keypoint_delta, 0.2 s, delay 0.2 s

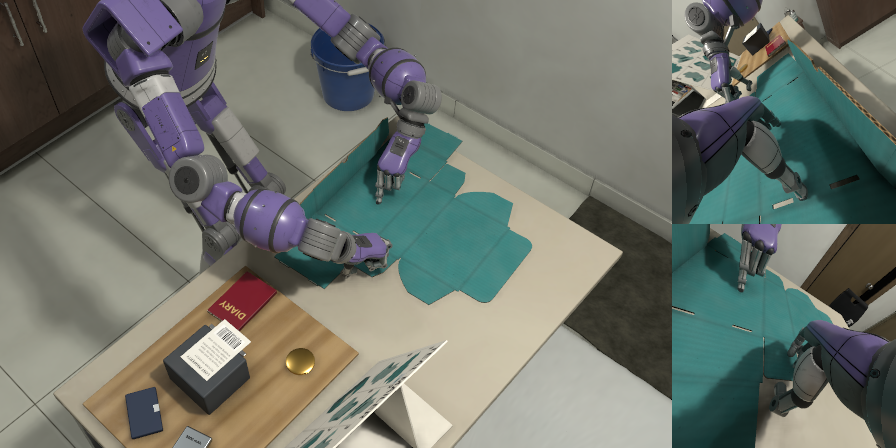R 30 1441 1036, 5 100 2, 88 -6 48, 30, tips 16 16 107, 16 78 108, 6 44 75, -10 40 66. L 91 1434 1270, 1 100 -1, 54 0 84, 71, tips 16 13 123, 14 -103 124, 6 -43 74, -10 -40 66. Base. Camera 2246, -2 78 63, 100 3 0

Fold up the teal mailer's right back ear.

R515512513502499501494500497t500500500i500500500m500500500r500500500 L498516500489499489504500515t499483504i504500500m500500500r500500500
